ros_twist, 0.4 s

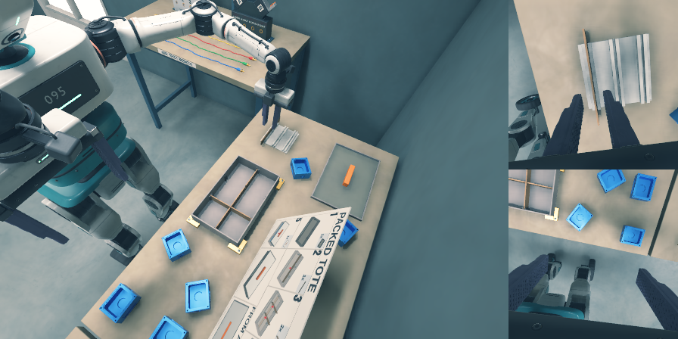R 413 -154 1221, 0 0 -100, 0 -100 0, 128. L 519 436 955, 0 0 -100, 100 -6 0, 30. Base. Camera 746 -200 1629, -22 51 -83, 89 46 4

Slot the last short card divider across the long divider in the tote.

right_twist: {linear: {x: 0.000, y: 0.000, z: 0.000}, angular: {x: 0.00, y: 0.00, z: 0.00}}
right_gripper: {position: 0.128}
left_twist: {linear: {x: 0.002, y: -0.002, z: -0.068}, angular: {x: 0.00, y: 0.00, z: 0.00}}
left_gripper: {position: 0.030}
cmd_vel: {linear: {x: 0.000, y: 0.000}, angular: {z: 0.000}}
